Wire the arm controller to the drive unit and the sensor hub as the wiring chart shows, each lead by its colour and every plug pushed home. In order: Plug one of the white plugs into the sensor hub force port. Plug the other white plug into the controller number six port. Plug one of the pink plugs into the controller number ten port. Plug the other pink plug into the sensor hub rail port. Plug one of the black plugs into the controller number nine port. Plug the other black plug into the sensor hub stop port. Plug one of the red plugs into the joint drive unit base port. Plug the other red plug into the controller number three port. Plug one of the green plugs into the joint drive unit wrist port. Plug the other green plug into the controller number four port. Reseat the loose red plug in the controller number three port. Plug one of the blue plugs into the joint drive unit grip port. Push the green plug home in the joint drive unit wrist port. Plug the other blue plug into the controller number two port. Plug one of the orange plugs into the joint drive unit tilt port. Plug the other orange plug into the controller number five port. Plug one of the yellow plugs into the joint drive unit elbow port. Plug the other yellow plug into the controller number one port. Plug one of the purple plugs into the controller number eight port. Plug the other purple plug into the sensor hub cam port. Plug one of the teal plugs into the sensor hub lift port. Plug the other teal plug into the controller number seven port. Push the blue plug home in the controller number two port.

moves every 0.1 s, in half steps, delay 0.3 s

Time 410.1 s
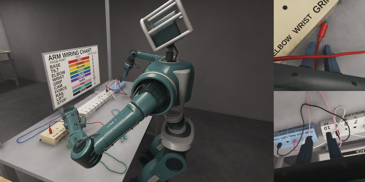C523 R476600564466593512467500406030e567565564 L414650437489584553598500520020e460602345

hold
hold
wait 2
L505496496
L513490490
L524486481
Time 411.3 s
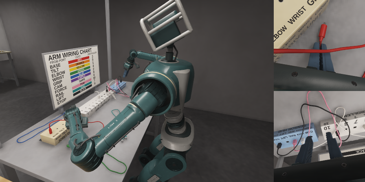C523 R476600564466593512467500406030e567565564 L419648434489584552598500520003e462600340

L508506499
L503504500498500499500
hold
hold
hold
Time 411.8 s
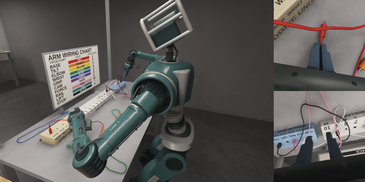C523 R476600564466593512467500406030e567565564 L424649430489584553598500520003e466599335

hold
L500500500500500500525
hold
hold
hold
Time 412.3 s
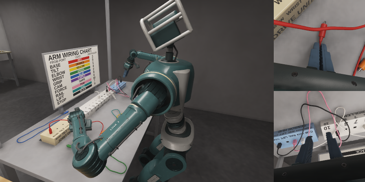C523 R476600564466593512467500406030e567565564 L425649430490585552598500520003e465599335

hold
hold
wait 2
L491500508500516500500
L485500516502532501500e477496525
L484500528502532501500
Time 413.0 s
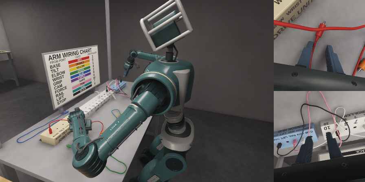C523 R476600564466593512467500406030e567565564 L425649430490585552598500520028e465599335

L489502534502524501500
L497502535
L500502527500504500500
L501502516
hold
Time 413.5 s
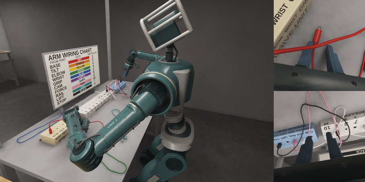C523 R476600564466593512467500406030e567565564 L422649435500584554600500499028e461600342

hold
L500500500500500500472
hold
hold
hold
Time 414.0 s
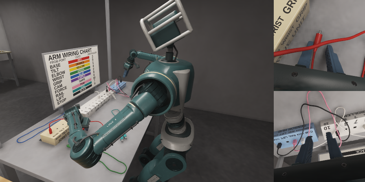C523 R476600564466593512467500406030e567565564 L422650439501584554600500498028e459601345

hold
hold
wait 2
L501484498499502502500
L501468498499504504500
L503454500498506509500
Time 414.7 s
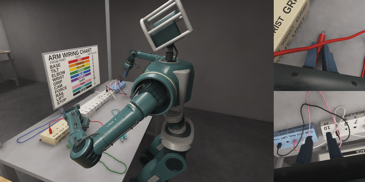C523 R476600564466593512467500406030e567565564 L422650439501584554600500498013e459601345

L506450502498510513500
L512446514495518524500
L520448530493528537500
L528454543488536546500
L532460551485542551500
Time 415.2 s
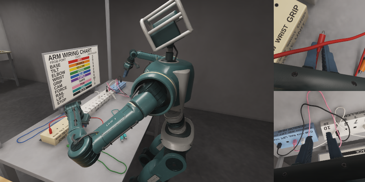C523 R476600564466593512467500406030e567565564 L423641439498585553600507493013e458598343

L534464555481544553500
L534464558479544555500e467484558
L530464560476544552500
L526466562473544553500
L516474566470542550500
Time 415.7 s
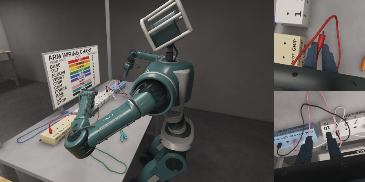C523 R476600564466593512467500406030e567565564 L430630450479586547581542459013e453595351

L504480568467540551500
L494486572466540549500e476460599
L491488576461540549500
L486488576460538547500
L481490576459536545500
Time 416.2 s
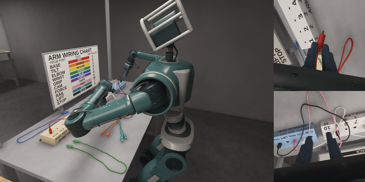C523 R476600564466593512467500406030e567565564 L435623465458582540539556426013e445590373

L472500571460534540500
L465510564463530537500
L457520551467524531500e513478560
L454526538476516522500e512486544
L459524525484510515500
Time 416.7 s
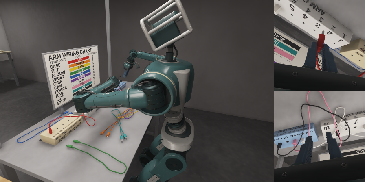C523 R476600564466593512467500406030e567565564 L431620486435570530485527405013e443579398

L469522512490508507500
L482514504495504504500
hold
hold
hold
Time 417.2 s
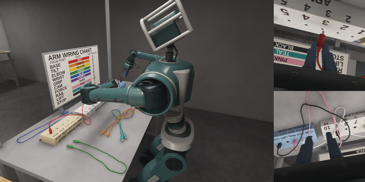C523 R476600564466593512467500406030e567565564 L420626495426562526468502405013e446576409

R507502520
R513504542
R522506564
R528508580
R533512599
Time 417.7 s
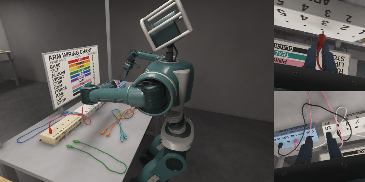C523 R477601566466593512467500406030e568564564 L420626495426562526468501405013e446577409

R536514609
R536514606
R531512593
R523508569
R517506550
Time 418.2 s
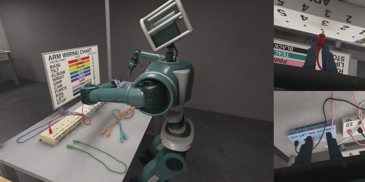C523 R485604590466593511467499406030e574562563 L420626496426562526468501405013e446577409

R508504526
hold
hold
hold
L495504504501500506500
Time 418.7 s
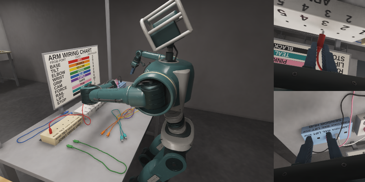C523 R490605604466593511467499406030e574563563 L420626496426562526468501405013e446577409

L489508504503500512500
L486510505505500514500
L484510505505502514500
L484508505504502511500
L484508505502500507500
